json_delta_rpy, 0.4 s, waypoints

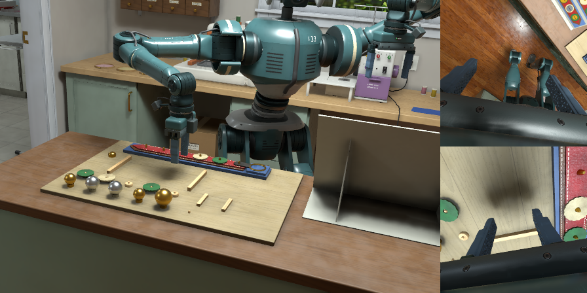R 349 -405 74, 0 0 -100, -85 53 1, 58. L 364 204 322, 0 0 -100, 0 -100 0, 110. Base. Camera 1588 -613 581, -90 24 -35, 23 97 6

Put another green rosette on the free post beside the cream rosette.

{"right": {"position": {"x": 81.1, "y": -75.3, "z": -15.5}, "rotation": {"roll": -0.2, "pitch": -0.2, "yaw": 0.0}}, "left": {"position": {"x": 0.1, "y": 0.0, "z": 0.0}}, "base": {"forward": -0.2, "left": 0.1, "turn_left": 0.0}}
